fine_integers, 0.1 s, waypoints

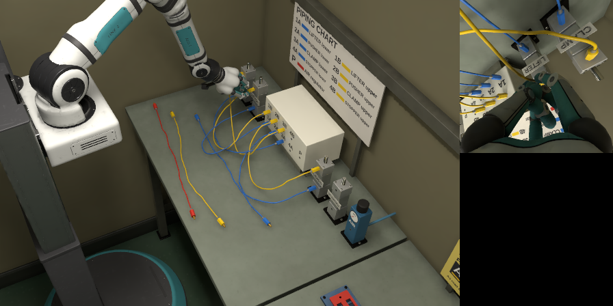R 706 135 144, 71 -5 -71, 70 -5 71, 24, tips 0 32 90, 9 -4 147, -3 -11 124, 8 -14 107, -9 -4 147. Base. Camera -77 -1137 1398, 34 60 -73, 87 -49 0
70645,13503,14446,18133,16856,6973,2409,0,3225,9013,853,-398,14701,-296,-1121,12394,842,-1395,10658,-876,-378,14716,0,0,0

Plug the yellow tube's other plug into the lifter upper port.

71405,13472,14548,18136,16960,6858,3018,0,2822,9955,759,-261,14611,-1168,-1606,11085,1236,-1616,9397,-768,-222,14624,-8,-26,-4
